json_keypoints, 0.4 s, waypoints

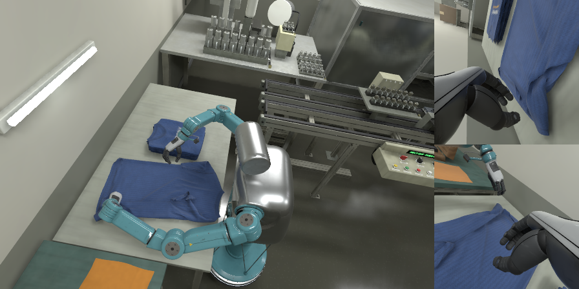R 500 -114 178, -9 30 -95, 86 50 8, 25, tips 15 27 124, 21 66 125, 4 67 125. L 724 186 130, 52 2 -86, -1 100 1, 25, tips 15 -27 124, 21 -67 126, 4 -67 125. Base. Camera 267 682 1219, 1 -69 -73, -98 -15 13
{"right": {"points": [510.0, -149.8, 292.0, 480.5, -125.5, 176.1, 519.0, -103.3, 179.5], "thumb": [15.1, 26.9, 124.3], "index": [21.2, 66.1, 125.3], "middle": [4.4, 66.8, 125.1]}, "left": {"points": [661.9, 184.5, 233.2, 723.6, 208.7, 130.7, 724.1, 164.2, 130.2], "thumb": [14.9, -27.2, 124.4], "index": [21.1, -66.5, 125.6], "middle": [4.2, -66.9, 125.5]}, "base": [0.0, 0.0, 0.000]}

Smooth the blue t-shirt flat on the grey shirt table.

{"right": {"points": [517.5, -148.9, 297.2, 491.2, -128.0, 179.9, 529.3, -105.8, 183.7], "thumb": [15.1, 27.0, 124.3], "middle": [4.5, 66.9, 124.9]}, "left": {"points": [663.9, 195.1, 234.9, 726.1, 219.1, 132.7, 726.6, 174.8, 132.2], "thumb": [14.7, -26.3, 124.4], "index": [21.1, -66.5, 125.7], "middle": [4.1, -67.3, 125.5]}, "base": [-0.7, 0.0, 0.000]}
